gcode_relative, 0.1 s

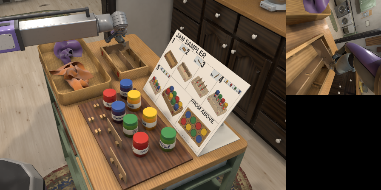R 834 -217 82, 45 -8 -89, 20 98 1, 0, tips 14 40 122, 23 54 121, 6 53 123, -7 29 64, -17 31 57. Base. Camera 14 -1176 769, 55 55 -63, 71 -70 2

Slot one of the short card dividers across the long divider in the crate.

G91 G1 X0.4 Y0.0 Z-1.7 A-0.1 B0.7 C0.3 S0.0
